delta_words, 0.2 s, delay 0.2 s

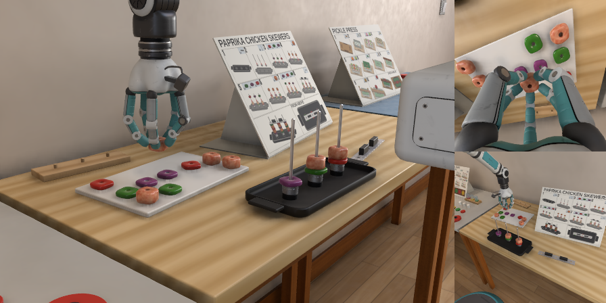R -129 237 879, -1 100 0, -94 -1 34, 29, tips 0 -22 146, 22 -7 147, 14 19 147, -13 18 146, -21 -7 147. Base. Camera 334, 0 29 96, 100 0 0

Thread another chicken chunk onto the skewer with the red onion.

R right 92 up 40 near 26 cw 3 close 15t500509496i487502494m493489494r506491495l513504493 B500500500
